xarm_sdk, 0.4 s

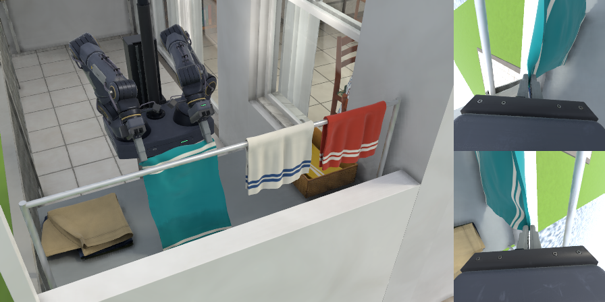R 630 -237 1236, 68 -1 -73, 73 1 68, 3. L 631 -13 1237, 68 0 -73, -73 -1 -68, 4. Base. Camera 1794 -497 2143, -72 34 -60, 43 90 0
right.set_servo_cartesian([629.8, -237.1, 1236.4, 137.3, 0.6, 89.9])
right.set_gripper_position(22)
left.set_servo_cartesian([631.0, -12.5, 1237.5, -137.1, -0.6, -89.7])
left.set_gripper_position(33)
base.move(0.0, 0.0, 0.0)

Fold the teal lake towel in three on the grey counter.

right.set_servo_cartesian([632.3, -216.7, 1282.3, 133.2, 0.4, 89.8])
right.set_gripper_position(32)
left.set_servo_cartesian([633.4, 8.7, 1283.6, -132.7, -0.6, -89.9])
left.set_gripper_position(11)
base.move(-0.1, -0.1, 0.0)
